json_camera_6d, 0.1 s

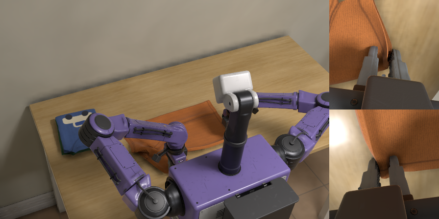R 276 108 1969, -3 71 71, -43 -65 63, 18. L 36 235 1830, -3 71 71, 44 64 -63, 21. Base. Camera 1466, 3 -71 -70
{"right": {"position": [0.276, 0.108, 1.969], "rotation": [-0.901, 0.288, -0.325, -0.433, -0.645, 0.629], "gripper": 0.018}, "left": {"position": [0.036, 0.235, 1.830], "rotation": [0.899, -0.289, 0.328, 0.436, 0.644, -0.629], "gripper": 0.021}, "base": [0.000, 0.000, 0.000]}

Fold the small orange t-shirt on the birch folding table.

{"right": {"position": [0.275, 0.107, 1.973], "rotation": [-0.901, 0.289, -0.324, -0.434, -0.639, 0.635], "gripper": 0.013}, "left": {"position": [0.036, 0.237, 1.832], "rotation": [0.899, -0.284, 0.333, 0.436, 0.641, -0.632], "gripper": 0.015}, "base": [0.000, 0.000, 0.000]}
